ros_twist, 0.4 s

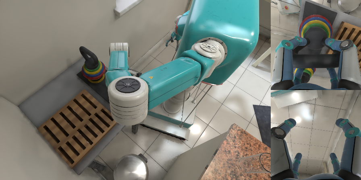R 152 -333 667, 0 0 -100, 53 -85 0, 109, tips 0 -61 123, 61 0 123, 0 62 124, -61 0 123. L 338 300 967, 0 0 -100, -64 77 -1, 57, tips 0 35 123, 35 0 123, 0 -35 123, -35 0 123. Base. Camera 147 685 1670, 14 -45 -88, -94 -33 2

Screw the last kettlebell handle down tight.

right_twist: {linear: {x: 0.000, y: 0.000, z: 0.000}, angular: {x: 0.00, y: 0.00, z: 0.00}}
right_gripper: {position: 0.109}
right_thumb: {thumb_x: 0.000, thumb_y: 0.000, thumb_z: 0.000}
right_index: {index_x: 0.000, index_y: 0.000, index_z: 0.000}
right_middle: {middle_x: 0.000, middle_y: 0.000, middle_z: 0.000}
right_ring: {ring_x: 0.000, ring_y: 0.000, ring_z: 0.000}
left_twist: {linear: {x: 0.002, y: -0.003, z: 0.119}, angular: {x: 0.01, y: 0.01, z: 0.63}}
left_gripper: {position: 0.058}
left_thumb: {thumb_x: 0.000, thumb_y: 0.000, thumb_z: 0.000}
left_index: {index_x: 0.002, index_y: 0.000, index_z: 0.000}
left_middle: {middle_x: 0.000, middle_y: 0.000, middle_z: 0.000}
left_ring: {ring_x: -0.003, ring_y: 0.000, ring_z: 0.000}
cmd_vel: {linear: {x: 0.000, y: 0.000}, angular: {z: 0.000}}
